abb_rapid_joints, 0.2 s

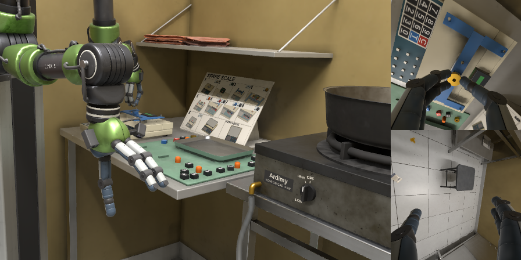R joints 35 -22 118 0 -100 0, 335 -397 148, 48 -34 -81, 66 -47 59, 126, tips 0 -75 146, 12 74 147, -12 74 147. L joints 94 6 89 20 -60 149, 76 706 135, 1 -1 -100, 37 93 0, 14, tips 0 15 145, 12 -17 146, -12 -16 146. Torso joints 843. Base. Camera 498 -1076 423, -8 97 -21, 99 9 5
T_ROB_R: MoveAbsJ [34.9,-22.2,117.9,0.2,-99.9,0.3], vmax, fine, tool0;
T_ROB_R: g_MoveTo 126.1;
T_ROB_R: Set_thumb [0.0,-74.9,145.6];
T_ROB_R: Set_index [11.5,73.7,146.7];
T_ROB_R: Set_middle [-11.5,73.7,146.7];
T_ROB_L: MoveAbsJ [94.4,6.1,88.9,19.5,-59.9,149.4], vmax, fine, tool0;
T_ROB_L: g_MoveTo 14.3;
T_ROB_L: Set_thumb [0.0,15.4,144.6];
T_ROB_L: Set_index [11.5,-16.6,146.3];
T_ROB_L: Set_middle [-11.5,-15.6,145.9];
Set_torso [843.5];
Set_base [0.0,0.0,0.0];

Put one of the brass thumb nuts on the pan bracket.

T_ROB_R: Set_thumb [0.0,-74.8,145.6];
T_ROB_R: Set_index [11.5,73.6,146.8];
T_ROB_R: Set_middle [-11.5,73.6,146.8];
T_ROB_L: MoveAbsJ [94.8,8.8,83.4,15.2,-54.4,155.5], vmax, fine, tool0;
T_ROB_L: g_MoveTo 0.1;
T_ROB_L: Set_thumb [0.0,6.6,141.6];
T_ROB_L: Set_index [11.5,-8.2,143.5];
T_ROB_L: Set_middle [-11.5,-10.3,144.0];
Set_base [0.1,-0.1,0.0];
